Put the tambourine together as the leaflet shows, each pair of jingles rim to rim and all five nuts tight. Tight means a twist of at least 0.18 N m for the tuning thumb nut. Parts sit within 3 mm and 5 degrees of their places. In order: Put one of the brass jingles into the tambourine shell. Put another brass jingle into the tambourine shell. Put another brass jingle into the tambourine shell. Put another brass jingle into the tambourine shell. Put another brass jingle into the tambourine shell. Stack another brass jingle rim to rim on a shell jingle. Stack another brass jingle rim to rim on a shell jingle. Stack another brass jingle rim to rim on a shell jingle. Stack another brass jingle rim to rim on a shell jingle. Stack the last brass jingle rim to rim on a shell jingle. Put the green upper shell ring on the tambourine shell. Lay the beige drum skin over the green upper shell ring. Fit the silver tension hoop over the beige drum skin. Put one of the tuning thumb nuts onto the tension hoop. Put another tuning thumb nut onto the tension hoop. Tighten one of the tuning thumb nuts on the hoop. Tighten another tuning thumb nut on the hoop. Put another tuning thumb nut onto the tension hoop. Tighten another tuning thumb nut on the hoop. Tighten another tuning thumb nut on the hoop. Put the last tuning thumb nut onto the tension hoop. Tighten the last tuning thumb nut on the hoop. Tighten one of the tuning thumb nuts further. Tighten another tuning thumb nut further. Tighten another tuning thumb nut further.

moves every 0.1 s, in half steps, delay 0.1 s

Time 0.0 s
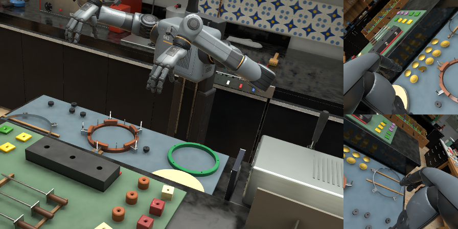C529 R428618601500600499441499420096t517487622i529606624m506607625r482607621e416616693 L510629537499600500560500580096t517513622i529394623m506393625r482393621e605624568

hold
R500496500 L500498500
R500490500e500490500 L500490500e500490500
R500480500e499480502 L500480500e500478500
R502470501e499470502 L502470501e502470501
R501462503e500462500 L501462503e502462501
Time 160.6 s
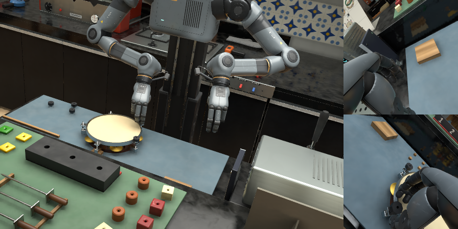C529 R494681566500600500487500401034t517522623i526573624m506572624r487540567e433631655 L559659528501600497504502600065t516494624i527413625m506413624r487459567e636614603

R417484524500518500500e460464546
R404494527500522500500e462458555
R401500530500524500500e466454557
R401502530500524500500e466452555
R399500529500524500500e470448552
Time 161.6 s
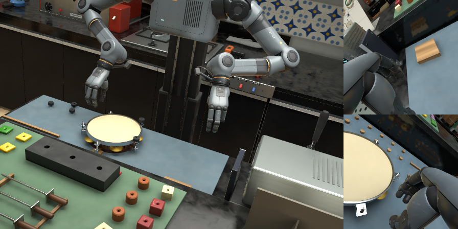C529 R444677580500600500451500413034t517522623i526573624m506572624r487540567e416606680 L559659528501600497504502600065t516494624i527413625m506413624r487459567e636614603

R406516528501522503500e494464524
R424538523501522503500e504494515
R444554517499520502500
R466552511500514500500
R481538507500508500500
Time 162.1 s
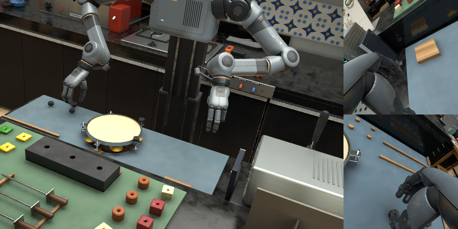C529 R421685587500600500434500425034t517522623i526573624m506572624r487540567e416600686 L559659528501600497504502600065t516494624i527413625m506413624r487459567e636614603

R492520503
hold
hold
R500500500 L497500501500502500500t501502499m500501500
R498508499500498500500 L482506501500514500500t501496499i499506500m500506500
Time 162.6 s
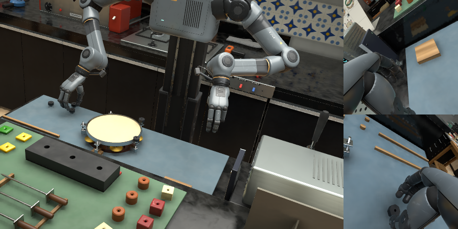C529 R418690588500600500431500428034t517522623i526573624m506572624r487540567e418604686 L559659528501600497504503600065t516494624i527413625m506413624r487459567e636614603

R498516499500496500500 L464512501500530500500t500490500i499511500m500512500
R498518499500496500500 L445516501500546500500t500487500i499511500m500511500
R499516497t500502500i500498500m500498500 L433520503503556499500t500495500i500501500m500501500r500500499
R499512497t500507500i499492500m500492500 L427522502503560499500t500501500i500502500m500501500r500501500
R500506500t500505500i499494500m500495500 L427522502502562501500t500498500i500502500m500502500
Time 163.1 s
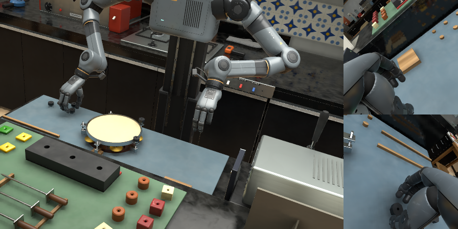C529 R418694588500600500433500426034t517522623i526572624m506572624r487540567e419605686 L547662529501600498536502593044t517483624i526423625m506423624r487459567e635613597

Rt500504500i500499500m500499500r500500499 L426522504502562501500t500498500m500503500
R500502500t500500501i500499500m500498500r500500501 L426522504502562501500t500498500
R500502500t500503500i500496500m500495500 L424522503502562501500t500498500i500502500m500501500r500499500e469484433
R500502500t500504500r500500501 L424522503502562501500t500494499i500503499m500503499r500499498
R500504500t500501500i500498500m500499500 L424522503502562501500t500499500i500501500m500501500r500499500
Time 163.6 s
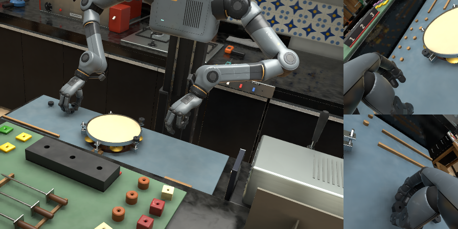C529 R418695588500600500433500426022t517527624i525566625m506565625r487540567e419606685 L527669530501600498582500558041t517483624i526425625m506425624r487460567e628611581

R500500500t500505499m500499499r500500499 L426520504502562501500i500499500
R499484502t501509498i500498499m500497498r500500497 L426520504502564501500t500502500r500500501
R499462502t501511497i500497499m500495498 L424522503502564501500m500499500
R500436500t500507498m500496498r500500497e477452503 L424522503502562501500
R505422498m500495499r500500497e473444501 L429520503502558501500
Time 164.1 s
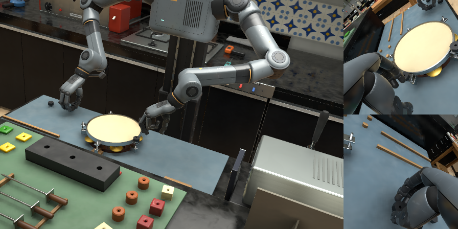C529 R418689588500600500433500426018t517530623i525564624m506565624r487540565e416600686 L504676531500600499600500496039t517481623i526426625m506426624r487459567e605606559

R535432491r500500497e484470497 L443518505502544501500
R568452485t501508498r500500497 L461518504502530501500
R592472480t501509498i500496499m500494498r500500497 L481510503
R599490479502496501500t501510498 L497502501500504500500
R581498481500480500500r500501497
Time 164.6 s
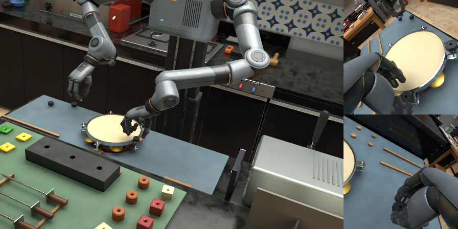C529 R431676585500600500433500426018t517529623i525564624m506565625r487540560e416602685 L492680531500600500594500466040t517481623i526426625m506425624r487459567e592607555

R554500487500462500500e487492485
R534500493500448500500e472460490 L498500499
R521502496501440498500r500501499e467444492
R517500497499436497500e466438489
R519500497499436497500e468440483
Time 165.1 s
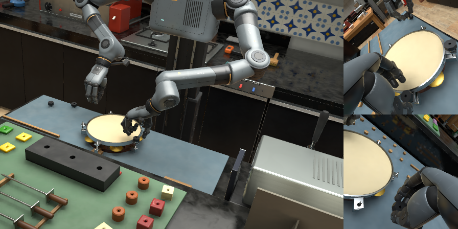C529 R446676582499600500464500407018t517530623i525564624m506565625r487541557e413600680 L493680531500600500594500466040t517481623i526426625m506425624r487459567e592607555

R521500496499436497500e471444472
R520500496501438498500
R518500495501438498500
R517500497499436497500
R517500497499436497500
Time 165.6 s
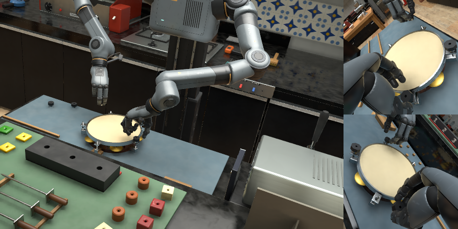C529 R452676580499600500524501403018t517530623i525564624m506565625r487542557e405586672 L493680531500600500594500466040t517481623i526426625m506425624r487459567e592607555

R517502497501438498500
R515502496501440498500e486462434
R515502496500442500500e490464430
R517504497500444500500e492464424
R513506495500444500500e498478427
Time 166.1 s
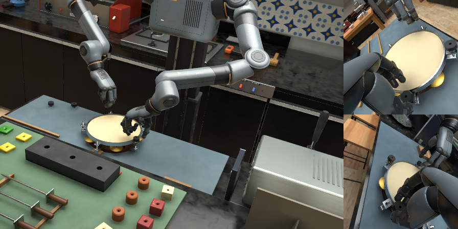C529 R457677580499600500573500432018t517530623i525564624m506565625r487542557e401575655 L493680531500600500594500466040t517481623i526426625m506425624r487459567e592607555

R515508496501448498500
R520510496501456498500
R515506496501470498500
hold
R500500500t500506499i500498500r500501500
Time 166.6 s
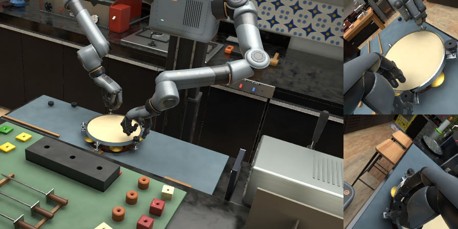C529 R461679578500600500595500469018t517530623i525564624m506565625r487542557e401574641 L493680531500600500594500466040t517481623i526426625m506425624r487459567e592607555

hold
hold
R500502500m500495498
R497504501
R497504501
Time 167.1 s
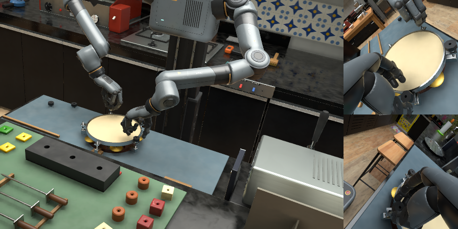C529 R461679578500600500595500470018t517529624i525564625m506564625r486543557e401575641 L493680531500600500594500466040t517481623i526426625m506425624r487459567e592607555

R500504500
R500504500
R500506500
R500508500
R500508500
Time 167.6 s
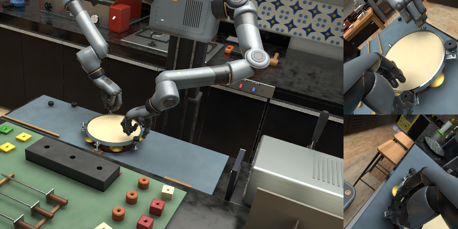C529 R461681578500600500595500470018t517529624i525564625m506564625r486543557e401576640 L493680531500600500594500466040t517481623i526426625m506425624r487459567e592607555

R499508502
R499508502
R500506500
hold
hold
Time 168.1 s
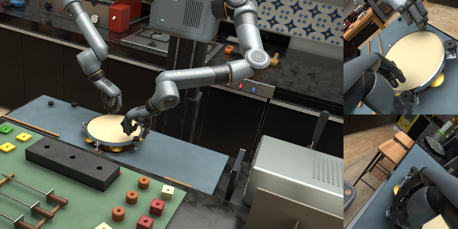C529 R461683579500600500595500470018t517529624i525564625m506564625r486543557e401577640 L493680531500600500594500466040t517481623i526426625m506425624r487459567e592607555

R500500500499512502500 L498504499500488500500t500497500i500503500m500503500
R501500498499526502500 L497508501500474500500t500498500i500501500m500501500
R501500498500540500500 L499510502500460500500t500494500i500503500m500502500r500500498
R501500498500548500500e500530559 L500512500497450501500t500497500m500502500r500501500
R503498499500554500500t500508498i500497499m500495498 L500512500497446501500
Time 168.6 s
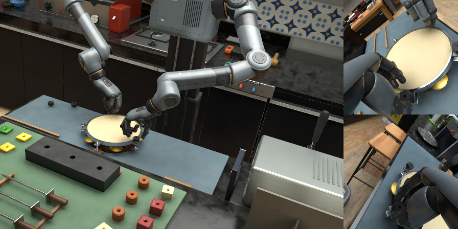C529 R461683578499600500588501453018t517529624i525564625m506564625r486543557e401577643 L492682531500600500599500484035t517479623i526427625m506427624r487459566e595608557

R503498499500558500500t500510497m500495498 L500510500499444502500t500501500m500501500r500500501
R503500499498558499500t501511497i500497499 L500506500499442502500t500499500i500501500
R502500496497558501500m500494498 L501504498497442501500t500501500
R502498496497560501500 L500502500497442501500t500498500i500501500m500501500
R499498497497560501500 L501500498498440499500t500500501i500499500
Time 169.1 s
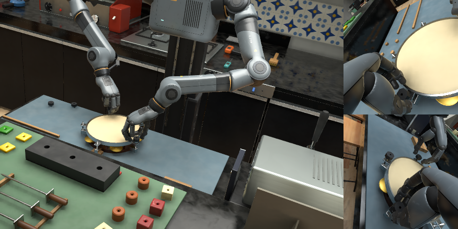C529 R461683578500600501553501415018t516529624i525563624m506564624r486543557e405592664 L492684531500600500593500536031t517477623i526430625m506429624r487460567e599620568

R497498497499560502500 L501500498500440500500i500499500
R497498497499560502500 L501502498498442499500t500501500
R499498497499560502500 L501502498498442499500
R499498497499558502500 L501500498498442499500
R500498496499558502500e559560515 L503500499498440499500
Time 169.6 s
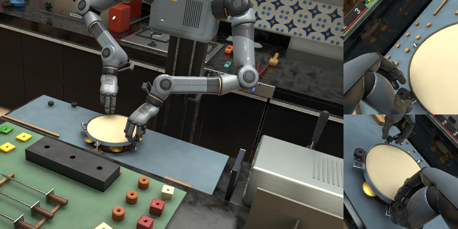C529 R461683578500600500498500400018t516529624i525563624m506564625r486543557e418611679 L492684531499600500560500580031t517477624i526429625m506430624r487460567e592633582

R500498496502558501500t502509498m500495498 L502500501498442499500t500498500i500501500m500501500
R499498497502548501500t501504499i500499499m500498499 L500502500500452500500t500495500i499507500m500504500
R499498497499534502500t500499500i500501500m500501500 L499502497500466500500i499510500m500504500
R499496497499502502500i500501500 L500502500499498497500t500496500i500505500m500504500
R500496500502466501500t500499500i500502500m500502500 L500500500499536497500t500499500i500504500m500504500
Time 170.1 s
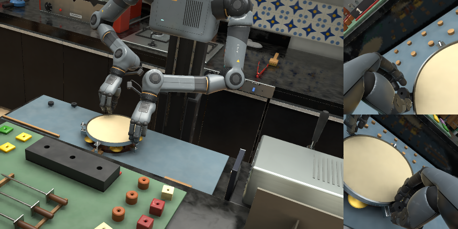C529 R461683578500600499453499412021t516527624i525564624m506564625r486543557e432623681 L492684531499600500517500598022t517473624i525436625m506433624r487460567e581638589

R502498501502428501500t500499500i500503500m500503500 L500500500501574498500t500502500i500501500m500504500e562476460
R504500502501398498500t500496499i500505500m500505500 L500502500503602499500t500499500m500499500
R502500501501394498500m500505500r500498504e395382442 L500502500503604499500t500494499i500503499m500500499r500500499
R500500500499404497500t501497500i500503500r500497506 L499500502502596501500t500490498i500505499m500502499r500500497
R497500503502414496500t501499500r500498507 L502498501502588501500t500489497i500505498m500504498e531424417
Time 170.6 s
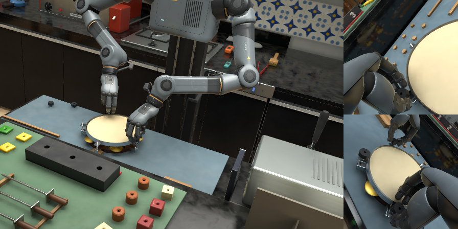C529 R461682578499600500520500402029t516523623i526569624m506569625r487542558e413604674 L492684531501600500576500565021t517473624i525437625m506435624r487460567e595629578

R495500502501428498500r500499506e456418421 L503498499502574501500i500503499m500505499r500500497
R496500500501438498500 L502498496502564501500t500490498i500503499m500505499r500500497
R498500504501440498500r500500502e481438421 L501496498502560501500t499491498r500500497
R495500502501442498500 L499498497502560501500r500500497
R495500502503440499500 L499498497502562501500r500500497
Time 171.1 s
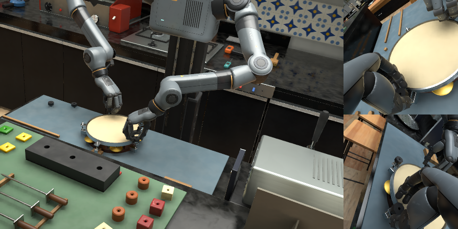C529 R461683578499600499578500437031t517523623i526570624m506571625r487540566e402583653 L493684532500600499600500503017t518471623i525439624m506436624r487460562e597612560

R497498501502440501500 L498498499502562501500
R502498501501440498500 L498498499502560501500r500499498
R502498501501432498500 L498496499501568498500
R501500503503408499500 L498496499501592498500
R499500502503390499500 L496498500502610501500t498490497m500505498r500499499
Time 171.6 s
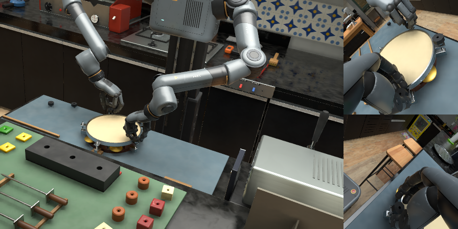C529 R461682578499600499600501490031t517523623i526570624m506571625r487540566e402579638 L493684531500600499585499447017t518471623i525439624m506436624r487459558e586605553

R498498499503382499500 L496496500503618499500
R498498499503380499500e534522414 L496496500503620499500
R497500501503382499500 L495496502503618499500
R497500503502390501500t500503500i500497500m500496500 L494494504501610498500t499494499i500502500m500503499
R498498504502412501500t500509500i499492500m500495500 L493494506501588498500t500499500i500501500m500501500
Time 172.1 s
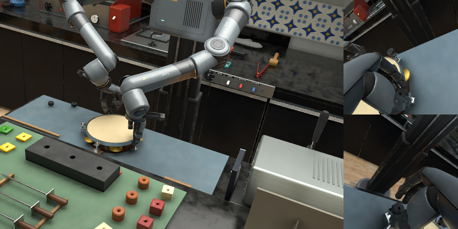C529 R461683578500600499546500589031t517523623i526570624m506571625r487540566e412588615 L494685530499600500483500402017t518471623i525439624m506436624r487458557e544600559

R499498502500448500500t500509500i500496500m500495500e519498467 L495494506500554500500t500501500i500499500m500499500
R501498503500498500500t500501500i500496500m500495500 L495496506500504500500t499501500m500499500
R505500504502546501500t500497500i500497500m500495500 L496498505498456499500t499502500i500499500m500498500
R505500502502584501500t500503499i500499500m500499499 L498500505498416499500t499502500i500498500m500497500e592510447
R502500501500608500500t501510498i500498499m500499498r500500498 L499502502499392502500t499504500i501493500m500495500r500501502
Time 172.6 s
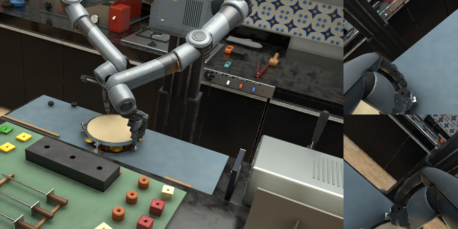C529 R460682579500600500532500595021t517526624i525563624m506564625r487540566e412588613 L493684531500600499467500406021t518474624i525437625m506435624r487458557e541599561

R502500501500618500500t501513497i500497499m500498498r500500497e462482579 L499500502501384503500t499504499i501492499r500501505
R504500502500618500500m500497499 L501498503501382503500t499503500r500501505
R504500502500618500500i500495499r500500497e471468579 L501498503499382502500t499500500i500498500r500501506e639518494
R504498502500612500500t502509498r500500497 L501500503499390502500r500501505
R502500501498590499500r500500497 L501500503500412504500
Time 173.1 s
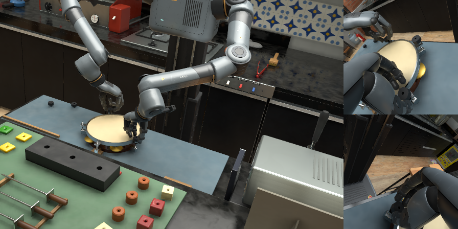C529 R461683578499600500599501517018t516529623i525564624m506563624r487540563e403582633 L492684531502600499568498426032t517478624i526429624m506430624r487459563e577604552

R500500500498568499500r500500497 L500502500500432504500
R501500498500562500500 L499502497499438502500e551522523
R501502498498560499500r500501497e498510554 L498502499497440501500
R503500499498558499500 L500502500497442501500e535536533
R503500499498558499500 L499500502499442502500
